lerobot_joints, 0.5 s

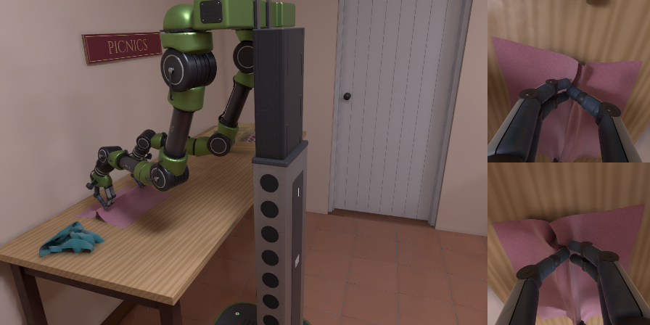R joints -12 16 81 -10 -58 -164, 625 -124 57, 0 0 -100, -100 3 0, 0, tips 0 -7 145, 12 7 147, -12 8 147. L joints -14 16 81 -13 -58 -161, 621 109 56, 0 0 -100, 100 5 0, 0, tips 0 6 145, 12 -6 146, -12 -6 147. Torso joints 708. Base. Camera -497 1124 726, 40 -85 -34, -91 -41 -3
{"right_j1.pos": -11.9, "right_j2.pos": 15.6, "right_j3.pos": 81.1, "right_j4.pos": -10.4, "right_j5.pos": -57.9, "right_j6.pos": -164.0, "right_grip.pos": 0, "right_thumb_x.pos": 0.0, "right_thumb_y.pos": -7.2, "right_thumb_z.pos": 145.1, "right_index_x.pos": 11.5, "right_index_y.pos": 7.4, "right_index_z.pos": 147.2, "right_middle_x.pos": -11.5, "right_middle_y.pos": 8.4, "right_middle_z.pos": 146.8, "left_j1.pos": -13.9, "left_j2.pos": 15.7, "left_j3.pos": 81.0, "left_j4.pos": -12.6, "left_j5.pos": -58.5, "left_j6.pos": -160.5, "left_grip.pos": 0, "left_thumb_x.pos": 0.0, "left_thumb_y.pos": 6.3, "left_thumb_z.pos": 144.5, "left_index_x.pos": 11.5, "left_index_y.pos": -6.1, "left_index_z.pos": 146.5, "left_middle_x.pos": -11.5, "left_middle_y.pos": -5.6, "left_middle_z.pos": 147.0, "t1.pos": 707.9, "forward.pos": 0.0, "left.pos": 0.0, "turn_left.pos": 0.0}

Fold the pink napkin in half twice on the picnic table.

{"right_j1.pos": -11.9, "right_j2.pos": 15.4, "right_j3.pos": 85.8, "right_j4.pos": -9.9, "right_j5.pos": -61.8, "right_j6.pos": -164.9, "right_grip.pos": 0, "right_thumb_x.pos": 0.0, "right_thumb_y.pos": 7.4, "right_thumb_z.pos": 138.1, "right_index_x.pos": 11.5, "right_index_y.pos": -6.0, "right_index_z.pos": 141.1, "right_middle_x.pos": -11.5, "right_middle_y.pos": -3.9, "right_middle_z.pos": 141.8, "left_j1.pos": -13.8, "left_j2.pos": 15.4, "left_j3.pos": 85.8, "left_j4.pos": -12.0, "left_j5.pos": -62.3, "left_j6.pos": -161.6, "left_grip.pos": 0, "left_thumb_x.pos": 0.0, "left_thumb_y.pos": -6.0, "left_thumb_z.pos": 138.6, "left_index_x.pos": 11.5, "left_index_y.pos": 5.1, "left_index_z.pos": 141.6, "left_middle_x.pos": -11.5, "left_middle_y.pos": 6.3, "left_middle_z.pos": 141.0, "t1.pos": 707.9, "forward.pos": 0.1, "left.pos": 0.1, "turn_left.pos": 0.0}
